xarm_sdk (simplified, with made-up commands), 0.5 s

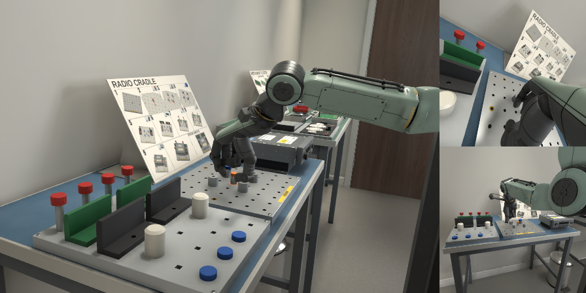R 354 -304 882, -1 1 -100, 23 -97 -1, 18, tips 23 30 129, 23 82 131, 8 52 88, -13 48 78. Base. Camera 737 384 1157, -44 -87 -24, -90 44 5
arm.set_servo_cartesian([354.1, -303.6, 881.8, -179.5, 0.4, 13.6])
arm.set_gripper_position(132)
arm.move_thumb(22.5, 30.3, 128.6)
arm.move_index(22.7, 82.2, 130.7)
arm.move_middle(7.8, 52.3, 87.7)
arm.move_ring(-13.3, 48.4, 77.8)
base.move(0.0, 0.0, 0.0)

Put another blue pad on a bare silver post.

arm.set_servo_cartesian([404.7, -188.1, 879.3, -179.6, -0.2, 17.3])
arm.set_gripper_position(136)
arm.move_thumb(22.6, 30.3, 128.6)
arm.move_index(22.6, 81.4, 130.6)
arm.move_middle(7.8, 52.5, 88.9)
arm.move_ring(-13.3, 48.7, 79.3)
